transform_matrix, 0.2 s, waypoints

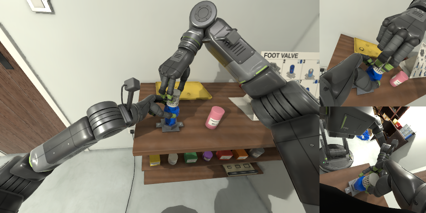R 529 -106 993, 0 0 -100, -60 80 0, 34, tips 15 22 124, 24 70 125, 6 71 125, -10 43 56, -22 42 51. L 528 -101 931, 0 -91 -43, -100 0 0, 50, tips 15 -16 125, 24 -80 125, 7 -82 125, -10 -42 57, -21 -40 52. Base. Head -8 22. Camera 234 -13 1187, 77 -12 -62, -13 -99 4
right matrix: -0.800 -0.600 -0.003 0.529 -0.600 0.800 -0.001 -0.106 0.003 0.001 -1.000 0.993; gripper: 0.034; thumb: 0.015 0.022 0.124; index: 0.024 0.070 0.125; middle: 0.006 0.071 0.125; ring: -0.010 0.043 0.056; little: -0.022 0.042 0.051
left matrix: 0.002 -1.000 -0.003 0.528 -0.425 0.002 -0.905 -0.101 0.905 0.003 -0.425 0.931; gripper: 0.050; thumb: 0.015 -0.016 0.125; index: 0.024 -0.080 0.125; middle: 0.007 -0.082 0.125; ring: -0.010 -0.042 0.057; little: -0.021 -0.040 0.052
base: 0.000 0.000 0.000
head: -0.132 0.386

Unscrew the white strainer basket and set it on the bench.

right matrix: -0.799 -0.601 -0.003 0.529 -0.601 0.799 0.001 -0.105 0.002 0.002 -1.000 0.996; gripper: 0.019; thumb: 0.017 0.050 0.116; index: 0.022 0.055 0.121; middle: 0.006 0.058 0.120
left matrix: 0.003 -1.000 -0.003 0.528 -0.425 0.002 -0.905 -0.101 0.905 0.004 -0.425 0.931; gripper: 0.035; thumb: 0.017 -0.045 0.117; index: 0.023 -0.065 0.123; middle: 0.006 -0.067 0.122; ring: -0.011 -0.042 0.056; little: -0.021 -0.041 0.051
